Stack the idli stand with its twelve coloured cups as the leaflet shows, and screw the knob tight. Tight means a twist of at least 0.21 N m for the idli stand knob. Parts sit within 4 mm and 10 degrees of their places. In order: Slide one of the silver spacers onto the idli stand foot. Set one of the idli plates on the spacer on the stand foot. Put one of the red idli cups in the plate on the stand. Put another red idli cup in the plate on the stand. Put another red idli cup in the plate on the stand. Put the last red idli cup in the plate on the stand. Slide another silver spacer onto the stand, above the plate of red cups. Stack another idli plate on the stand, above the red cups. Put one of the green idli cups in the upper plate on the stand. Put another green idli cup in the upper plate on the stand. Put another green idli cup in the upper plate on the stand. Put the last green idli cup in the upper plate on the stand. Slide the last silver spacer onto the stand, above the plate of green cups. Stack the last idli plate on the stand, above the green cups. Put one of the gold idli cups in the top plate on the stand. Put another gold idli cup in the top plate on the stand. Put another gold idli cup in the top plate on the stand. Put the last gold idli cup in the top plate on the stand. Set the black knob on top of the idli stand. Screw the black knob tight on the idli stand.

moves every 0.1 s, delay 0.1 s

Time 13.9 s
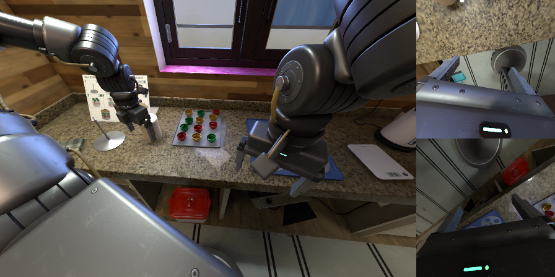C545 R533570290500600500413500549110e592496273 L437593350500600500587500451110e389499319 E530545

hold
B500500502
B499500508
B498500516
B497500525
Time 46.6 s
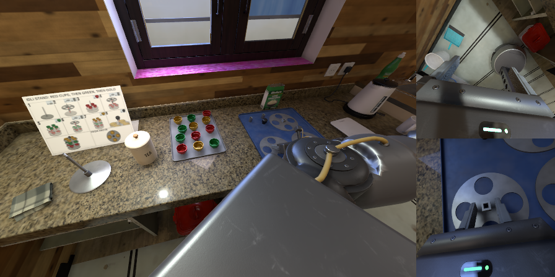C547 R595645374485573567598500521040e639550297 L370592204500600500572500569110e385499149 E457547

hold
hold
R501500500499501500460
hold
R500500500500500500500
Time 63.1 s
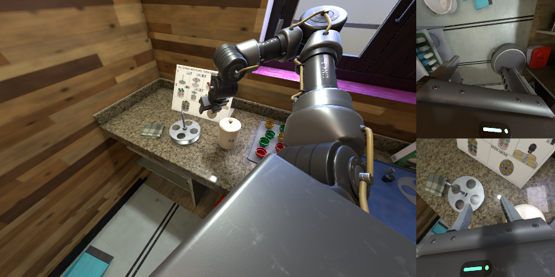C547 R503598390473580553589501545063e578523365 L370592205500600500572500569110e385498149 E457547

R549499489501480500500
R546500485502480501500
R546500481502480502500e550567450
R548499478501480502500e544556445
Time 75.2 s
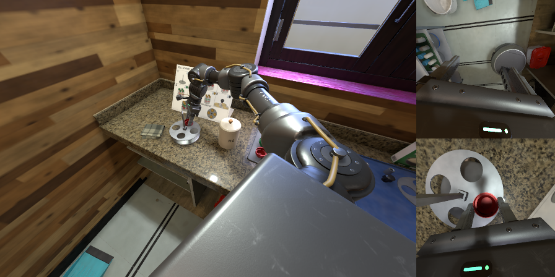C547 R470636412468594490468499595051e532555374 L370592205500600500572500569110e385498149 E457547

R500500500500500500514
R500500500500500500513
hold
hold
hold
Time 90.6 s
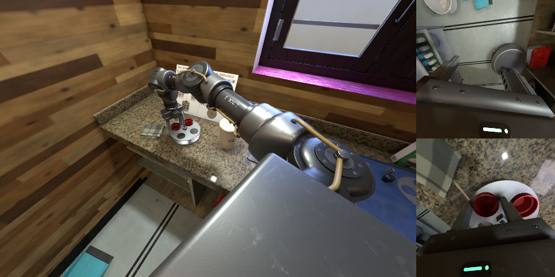C547 R453637403499600500573501568064e496551361 L370592205500600500572500569110e385498149 E457547

hold
R498487497
R495474495
R491466497503500502500
R488466499506499505500
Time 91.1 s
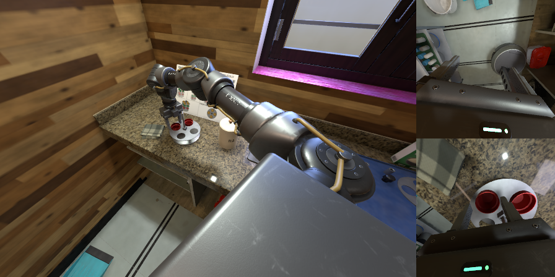C547 R452632402499600500573501568064e497547361 L370592204500600500572500569110e385498149 E457547

R488458503511499508500
R491451506514499510500
R501450500515498512500
R511455491515498513500
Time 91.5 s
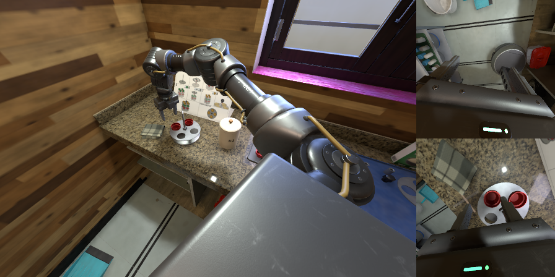C547 R447615403489599513572498569064e508535365 L370592205500600500572500569110e385498149 E457547

R522463482516500513500
R529470476515502511500
R529479476511502509500
R522488481508501506500
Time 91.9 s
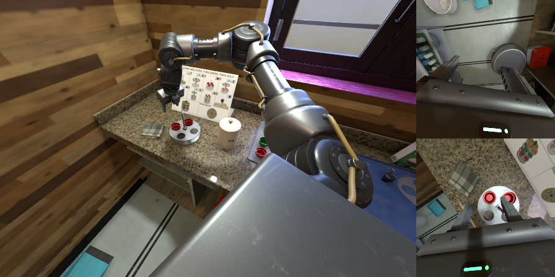C547 R455599397473590535573495568064e533527371 L370592205500600500572500569110e385498149 E457547

R513496489
hold
hold
hold
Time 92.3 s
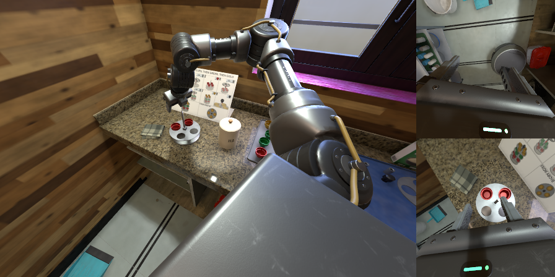C547 R461595392468585542574495567064e542526371 L370592205500600500572500569110e385498149 E457547

hold
hold
hold
B500500493
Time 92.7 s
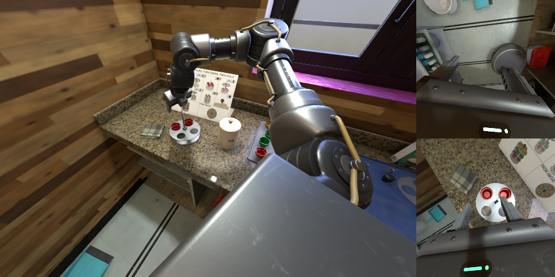C547 R461595392468585542574495567064e542526371 L370592205500600500572500569110e385498149 E457547

B500500479
R501500501 L500500501 B500500463
L501499502 B500500450
R503501502 B500500439
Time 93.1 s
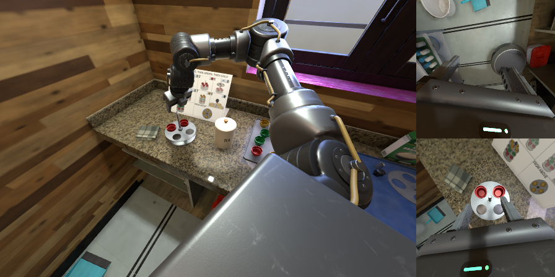C546 R461595392469585542574494567064e542526372 L370592205500600500572500569110e386498150 E457547

L501499502 B500500430
R502500500 B500500426
B500500423
B500500426
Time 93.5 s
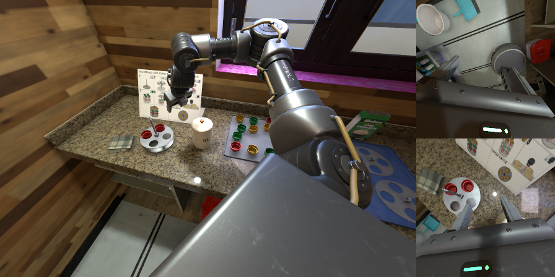C547 R462596392468585541574494567064e543526371 L370592205500600500572500569110e385498150 E457547

B500500430
B500500439
B500500451
R499499498 B500500463
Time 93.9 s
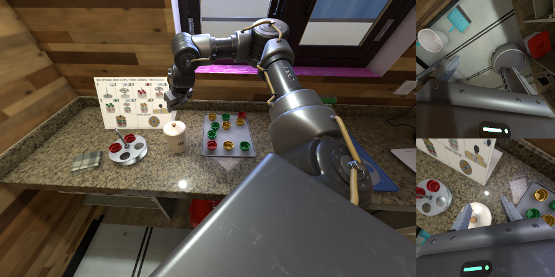C547 R462596392468585541574495567064e542526371 L369592205500600500572500569110e385498149 E457547

R498499498 B500500478
L500500498
R498500499 L500500497
hold
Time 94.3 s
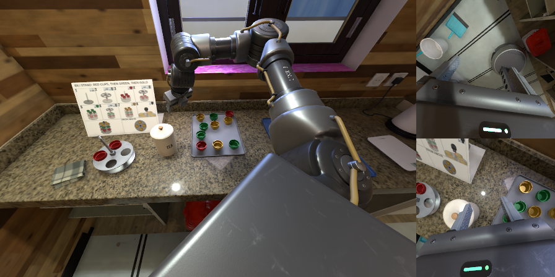C547 R461596392468585541574495568064e542526371 L370592205500600500572500569110e385498149 E457547

hold
L500500501
R500500501
hold
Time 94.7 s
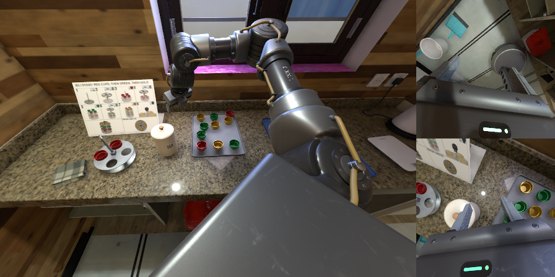C547 R461596392468585542574494567064e542526371 L370592205500600500572500569110e385498149 E457547

hold
hold
hold
R511504497
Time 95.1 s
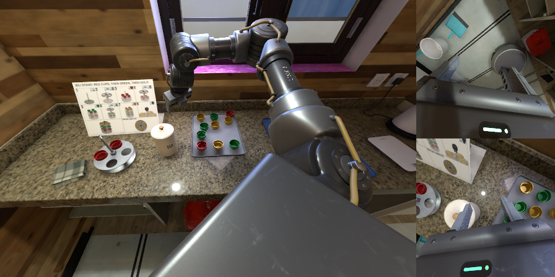C547 R461596392468585541574494567064e542526371 L370592205500600500572500569110e385498149 E457547

R523509493499499500500
R535516487498498501500
R540522484498497501500
R540531480497497500500
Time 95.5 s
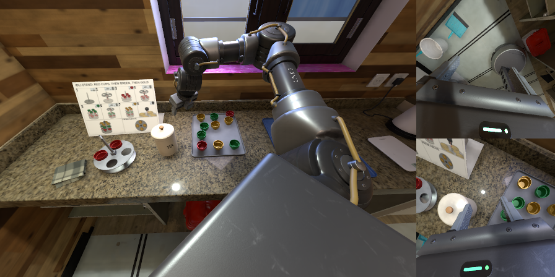C547 R469599389467586540573496569064e550529372 L370592205500600500572500569110e385498149 E457547

R535538479496498498500
R529542478494498496500e520519500
R525543478492497495500e514519500
R524544479492497494500e510518500
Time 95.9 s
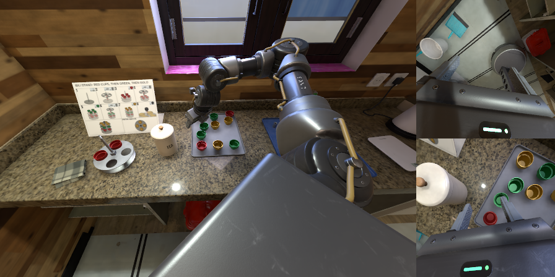C547 R484614381468588534570498571064e562538372 L369592205500600500572500569110e385498149 E457547

R522543480493497494500
R518535485495498496500
R512524490496499498500
R507513495
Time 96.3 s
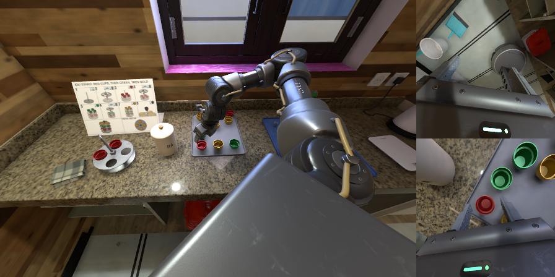C547 R493629373474593525567499574064e566544372 L370591205500600500572500569110e385498149 E457547

hold
hold
R500500500
hold
R497505500500500499500
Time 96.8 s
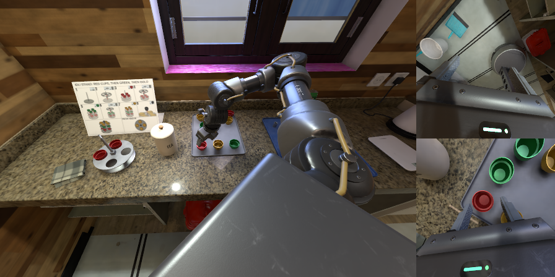C547 R494633372474594523567501574064e567546372 L370591205500600500572500569110e386498149 E457547

R492512499
R491518499
R495518500
R500513500
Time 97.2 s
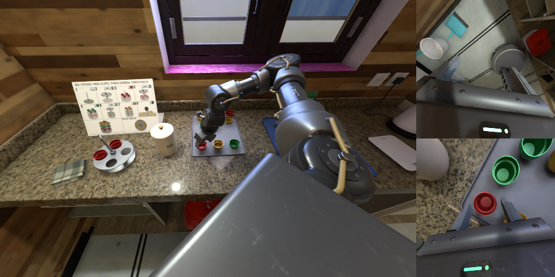C547 R492637372475594523567500574064e563548373 L370591205500600500572500569110e386498149 E457547

R501506500
hold
R500500500
hold
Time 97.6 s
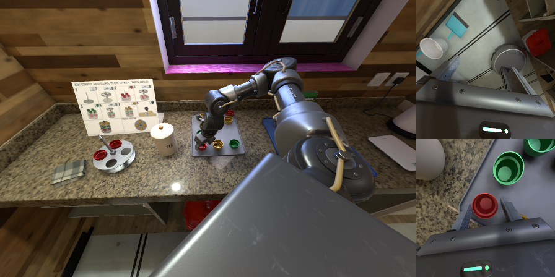C547 R492641372475594523567500574064e563551373 L369591205500600500572500569110e385498149 E457547

R500500500500500500460
R500500500500500500460
R500500500500500500460
R500500500500500500490
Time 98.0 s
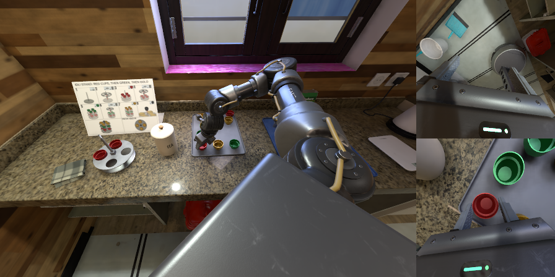C547 R492641372475594523567500574053e563551373 L370591205500600500572500569110e386498149 E457547

R500500500500500500490
R500500500500500500490
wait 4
R500488500
R500475499
R499465498
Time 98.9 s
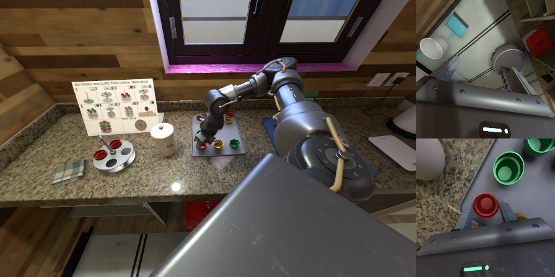C547 R492639372475594523567500574053e563550373 L370591205500600500572500569110e386498149 E457547

R498463497500499500500e501476498
R495467497
R493474497
R495486498
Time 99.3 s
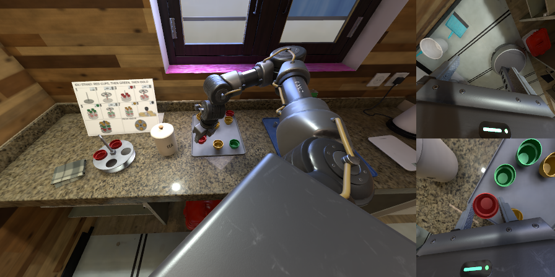C547 R491625371474594523566500575053e564541373 L369591205500600500572500569110e385498149 E457547

hold
hold
hold
R495487498500499500500
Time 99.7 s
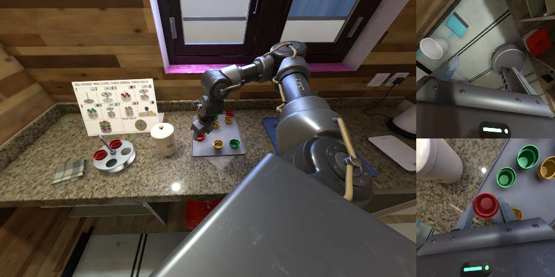C547 R490622370475594522566500575053e563539373 L370591205500600500572500569110e386498149 E457547

R489473496500498500500
R481461493500498500500e482467497
R476457490500498500500e477459495
R471455488500498500500e472459493
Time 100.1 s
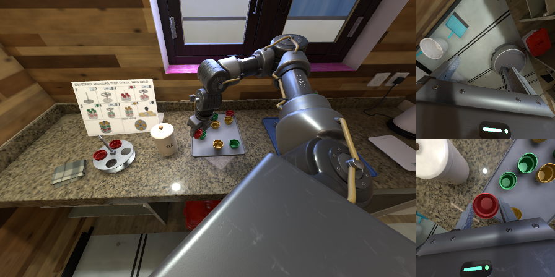C547 R486613369474594522565500576053e559533372 L369592205500600500572500569110e385498149 E457547

R469458488500498499500e469458489
R463463490500497500500e465462487
R457469491500497500500
R451478492500497501500
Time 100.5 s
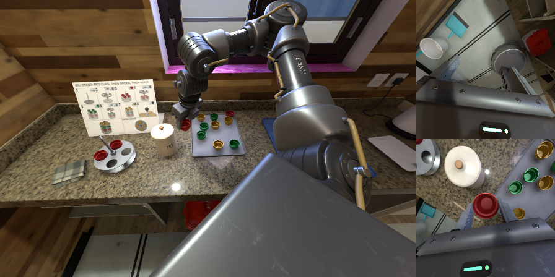C547 R473596364474594521562500578053e547516368 L370592205500600500572500569110e385498149 E457547

R447485493500496501500
R446492494501495501500
R445495494501495501500
R445498495501495502500
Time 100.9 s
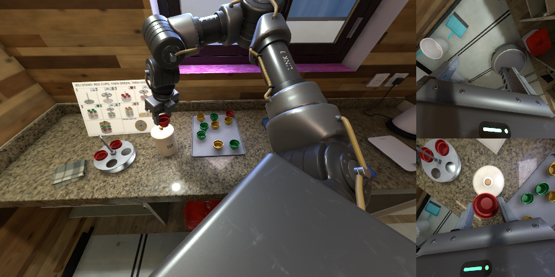C547 R452589361472594520558500581053e528511364 L370592205500600500572500569110e385498149 E457547

R445502496501496502500e454502485
R447508496501496501500
R449515496500496500500
R452524496500496500500
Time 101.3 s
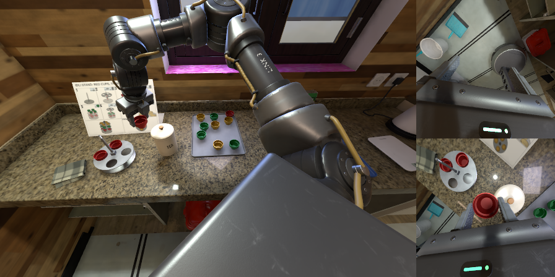C547 R429590359470594519553500585053e509512358 L370592205500600500572500569110e385498149 E457547

R457532498500497500500
R463540500500497500500
R468545502500497500500
R473547502
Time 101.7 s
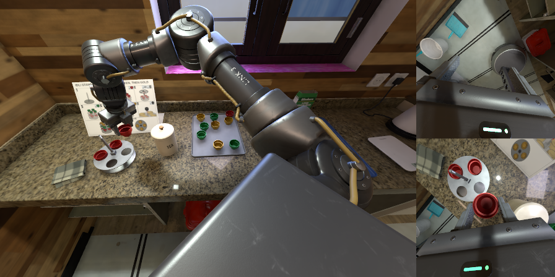C547 R411602357470594516548500587053e491522351 L370592205500600500572500569110e385498149 E457547

R476547502500498501500
R482539502500498501500
R488530501
R495516501501499500500
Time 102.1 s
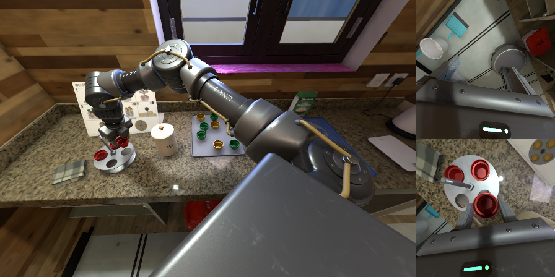C547 R401620358470594515546501589053e481536347 L370592205500600500572500569110e385498149 E457547

hold
hold
hold
hold
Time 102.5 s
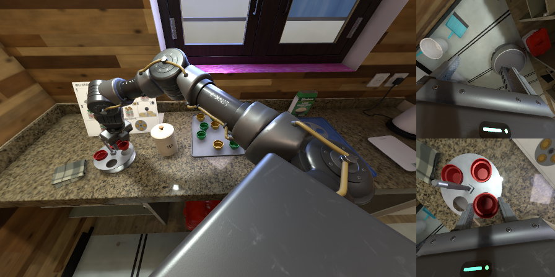C547 R399624358469594515545500589053e479539346 L370592205500600500572500569110e385498149 E457547

R498509500
R496518500
R496525500
R498524500500500500500
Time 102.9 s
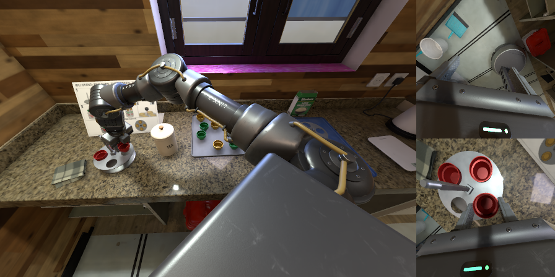C547 R398629358470594515545500589053e478541345 L370592205500600500572500569110e385498149 E457547

R500520500
R501513500
R501506500
hold
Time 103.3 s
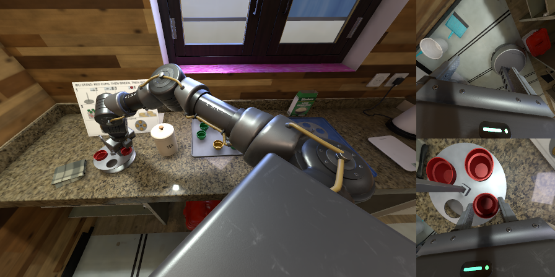C547 R398636358470594515545500589053e476547344 L370592205500600500572500569110e385498149 E457547

hold
R500500500500500500515
R500500500500500500511
hold
hold
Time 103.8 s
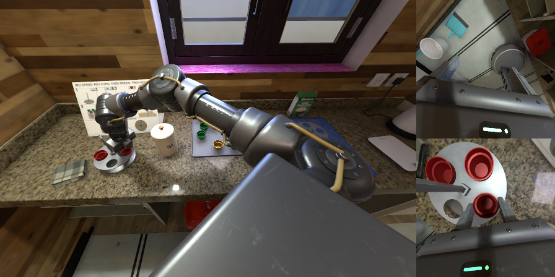C547 R398636358470594515545500589060e476548344 L370592205500600500572500569110e385498149 E457547

hold
hold
R501485501500501500500
R504470504500502501500
R510457511501504503500
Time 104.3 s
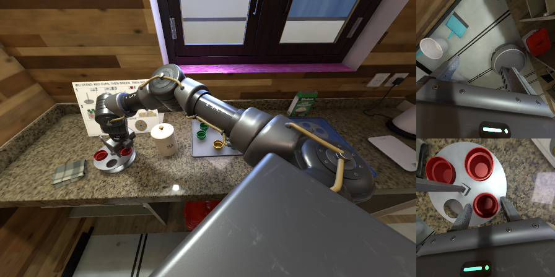C547 R398635358470594515545500589064e477546344 L370592205500600500572500569110e385498149 E457547

R518453519502506504500
R524452528503507504500
R528456533503507504500
R530463538503508505500
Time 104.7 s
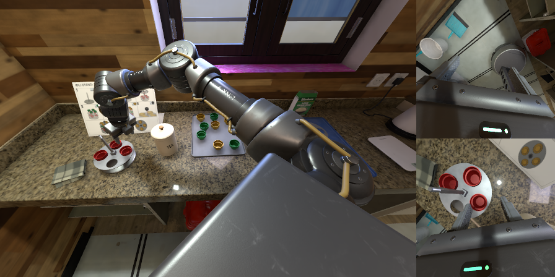C547 R404616365466592520552500586064e486534352 L370592205500600500572500569110e385498149 E457547

R531469541503508505500
R535478544504509505500
R538485545504510505500e541492519
R540495543504510505500e540498518
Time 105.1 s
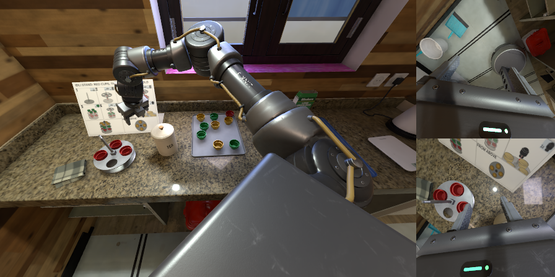C547 R417603382463588529561500579064e502527361 L370592205500600500572500569110e385498149 E457547

R542501541505511505500e541502517
R545507537505511504500e543507516
R549509534505511504500e544507514
R552512530504511503500
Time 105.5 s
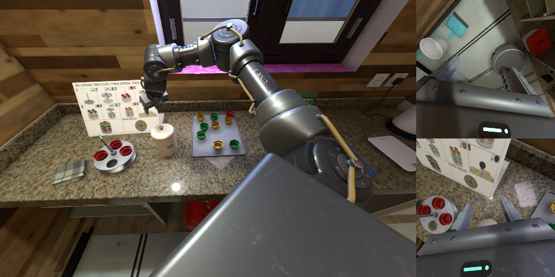C547 R434603399462583540573500569064e519527368 L370592205500600500572500569110e385498149 E457547

R554512527504511503500
R554513524504510503500
R554513523504509503500
R553514523503509502500e543511503
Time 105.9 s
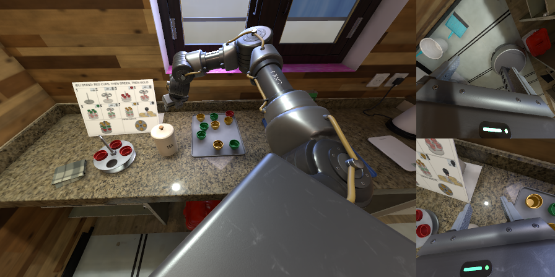C547 R456607410465579551582500557064e538532372 L370592205500600500572500569110e385498149 E457547

R553515524503509502500e541512501
R553514524504508502500e542513499
R554515523504508501500e544514496
R554514524504507502500e544514494
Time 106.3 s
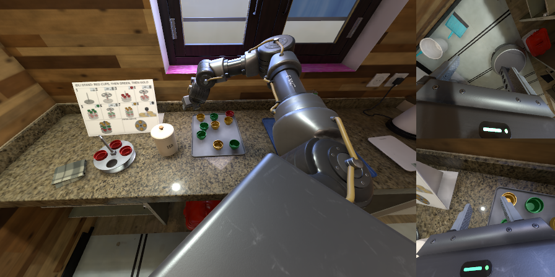C547 R478613420469575558589500546064e556537373 L370592205500600500572500569110e385498149 E457547

R554515524504507502500e545521492
R554516525504507501500e542524491
R554518524504507501500e539522489
R552518523504507502500e534516489
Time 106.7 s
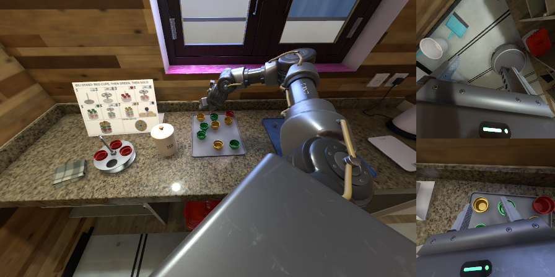C547 R500620431474571565593500537064e574545370 L370592205500600500572500569110e385498149 E457547

R553519521504507501500e531514488
R552519519504506501500
R551520516504506501500
R543517511503505501500
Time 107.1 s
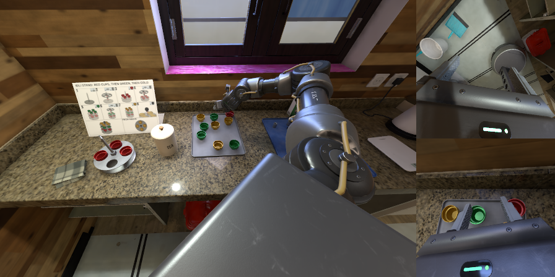C547 R521628440479567571596500528064e587551366 L370593205500600500572500569110e385498149 E457547

R532511506502503501500
R517505503
R506502501501501500500
hold
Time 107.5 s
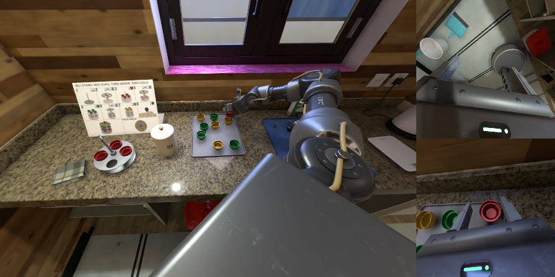C547 R535633443482565574597500523064e594554362 L369592205500600500572500569110e385498149 E457547

hold
hold
hold
R501508500
